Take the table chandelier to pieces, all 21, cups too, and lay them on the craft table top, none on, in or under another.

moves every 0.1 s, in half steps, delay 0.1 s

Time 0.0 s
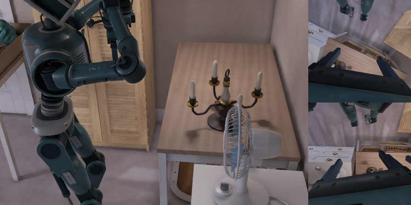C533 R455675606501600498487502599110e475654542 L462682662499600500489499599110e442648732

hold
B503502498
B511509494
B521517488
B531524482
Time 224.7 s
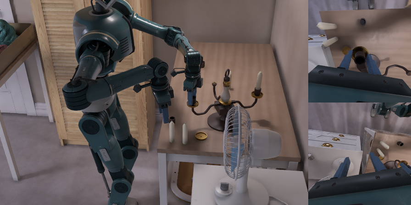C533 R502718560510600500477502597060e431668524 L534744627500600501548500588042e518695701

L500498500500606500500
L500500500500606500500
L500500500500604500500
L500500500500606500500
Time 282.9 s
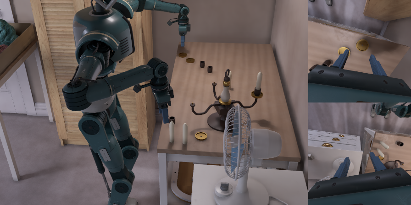C533 R502718560510600500477502597060e431668524 L536754813502600501513499599062e466678790

L517446417498500492500
L517448412498500492500
L517448410498500492500
L513448411498500492500
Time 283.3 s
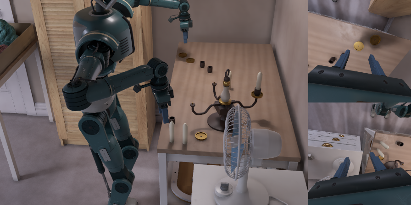C533 R502718560510600500477502597060e431668524 L540743796508600500513499599057e461674791

L514446413498500492500
L514446415498500492503
L517446417498500492500
L514446413498500492496
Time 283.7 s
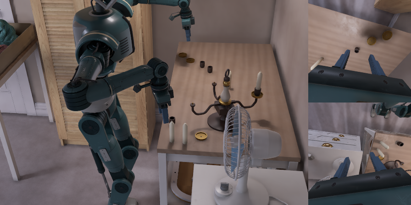C533 R502718560510600500477502597060e431668524 L542732779513599500513499599060e461673792

L512448416498500492500
L511450418498502492500e524496496
L510454425498502492500
L512458430498500494500
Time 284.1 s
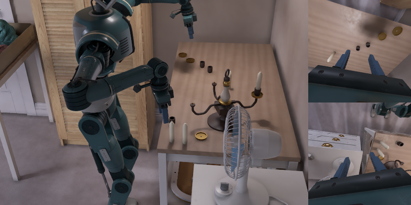C533 R502718560510600500477503597060e431667524 L545720760520598499513499599056e466672790

L510466439498500494500
L510472447
L509478458499500496500
L508482467
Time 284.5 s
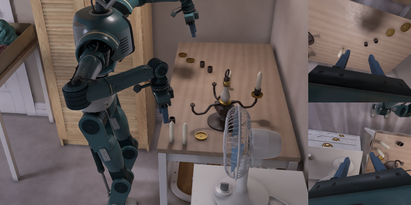C533 R502718560510600500477502597060e431667524 L547713748523597498513499599056e471674789

L506484476499500498500
L504488484499500498500
hold
hold
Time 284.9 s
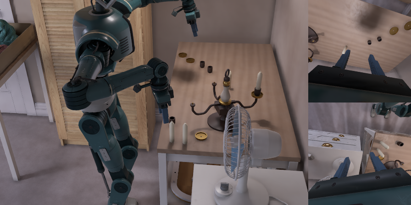C533 R502718560510600500477502597060e431667524 L549710742525597498513499599056e475674787

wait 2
L497500503 B500500499
L495500505 B500500497
L494500508500498500500 B500500495
L492500510 B500500494
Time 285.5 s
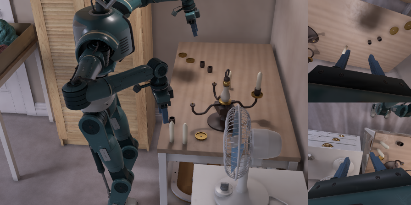C533 R501718560510600500477502597060e430667524 L548710743525597498513499599056e475674787

L491500513500496500500 B500500492
L490500515500496500500 B500500491
L486500516500496500500 B500500489
L485500521500496500500 B500500488
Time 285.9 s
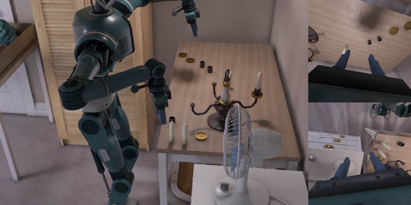C533 R499718558510600500480502598060e427667524 L548710743525597498513499599056e474673788

L484500523500494500500 B500500486
L482500524500494500500 B500500486
L480500526500494500500 B500500484
L479500529500492500500 B500500483
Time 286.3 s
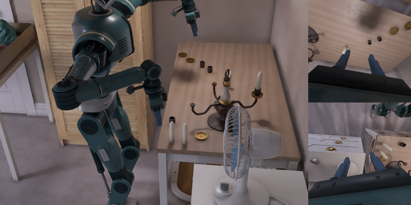C533 R495718555510600499484502599060e421667524 L548710743525597498513499599056e474671788

L477500531500492500500 B500500482
L476500534500492500500 B500500481
L476500534500492500500 B500500480
L474500534500492500500 B500500478
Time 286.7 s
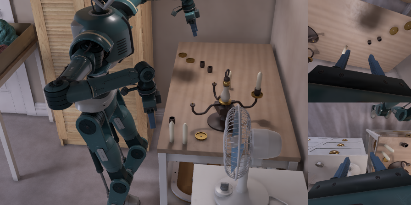C533 R489718552509600499489502599060e413667525 L548710743525597498513499599056e473668788

L472500535500492500500e459492509 B500500478
L473500537500490500500 B500500477
L472500541500490500500 B500500477
L471500539501490502500 B500500476
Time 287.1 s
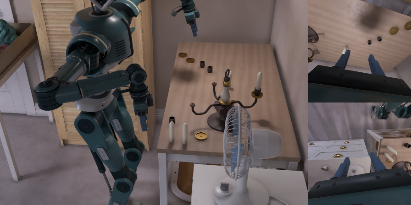C533 R481718548509600498496502600060e404668526 L548710743526597498513499599056e472665787

L469500539501490502500 B500500476
L470500541500490500500 B500500475
L470500541500490500500e448490506 B500500475
L470500541500490500500e450494505 B500500475
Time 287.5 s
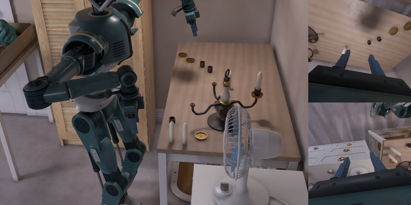C533 R474718545509600497502502600060e397668528 L548710743525597498513499599056e471663786

L470500541500490500500 B500500475
L470500541500490500500 B500500475
L467500540500490500500 B500500475
L469500539500490500500 B500500476
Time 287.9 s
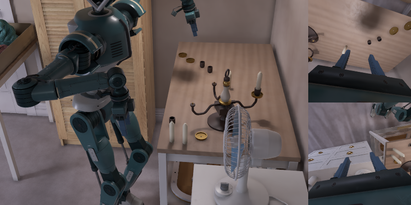C533 R464718541509600497511502599060e385668532 L548710743525597498513499599056e469660783

L471500539500490500500 B500500476
L471500539500490500500 B500500476
L471500539501490502500 B500500477
L471500537501492502500 B500500477
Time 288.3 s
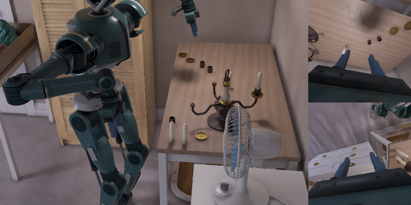C533 R456718539509600496518502598060e376668535 L548710743525597498512499599056e467658781

L473500537500492500500 B500500478
L476500534500492500500 B500500479
L476500534500492500500e462504498 B500500480
L477500531500492500500 B500500481
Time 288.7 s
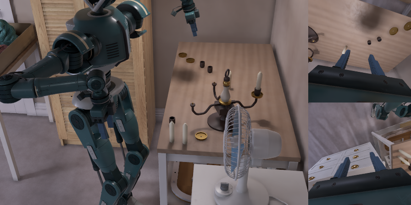C533 R448718538508600495524502597060e368668539 L548710743525597498513499599056e466657778

L479500531500492500500 B500500482
L479500529500492500500 B500500483
L480500526500494500500 B500500484
L484500523500494500500 B500500486
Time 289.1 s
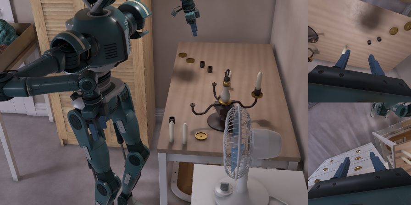C533 R442718537508600495529502596060e362668542 L548710743525597498512499599056e465657775

L485500521500494500500 B500500487
L486500518 B500500488
L486500516500496500500 B500500489
L490500515 B500500491
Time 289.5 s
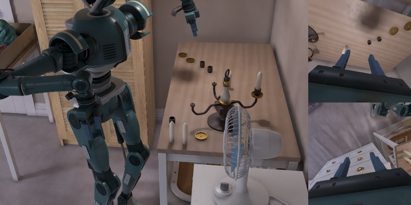C533 R437718537508600495533502594060e358668545 L548710743525597497513499599056e464657774

L491500513500496500500 B500500493
L494500510 B500500495
L495500505 B500500496
L497500505
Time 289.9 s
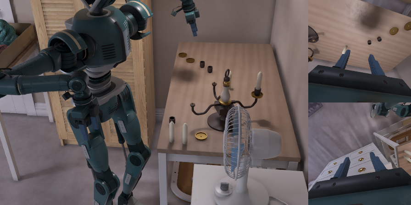C533 R435718537508600495535502594060e356668546 L548710743525597497513499599056e464657773

hold
hold
hold
B500500495
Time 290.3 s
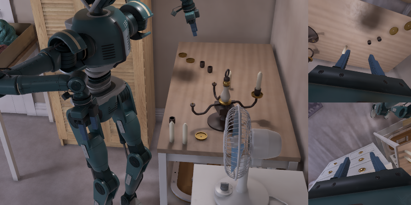C533 R434718537508600494535502594060e356668546 L548710743525597497513499599056e463657773

B500500482
B500500464
B500500448
B500500441
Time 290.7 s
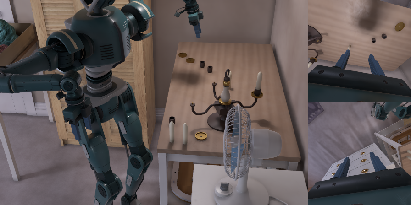C533 R426718537507600494541503591060e350668550 L554710735525597495520499598056e469657771

B500500442
B500500450
B500500464
B500500483
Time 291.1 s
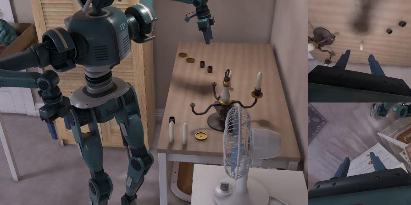C533 R406718539506600493556502583060e333668565 L564710714524597492535499594056e487657763

hold
hold
hold
hold
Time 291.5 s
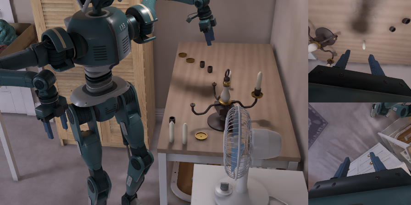C533 R404718539506600493557502582060e330668568 L565710712524597491537499593056e490657761

hold
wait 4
L509500489500502500500
L519498478500506500500
L533498462500508500500
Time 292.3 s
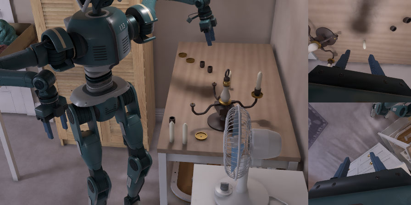C533 R404718539506600493557502582060e330668568 L567710710524597491539499592056e493657760

L544498449500512500500
L553500436500514500500
L559500426500516500500
L563498420500518500500e600518462
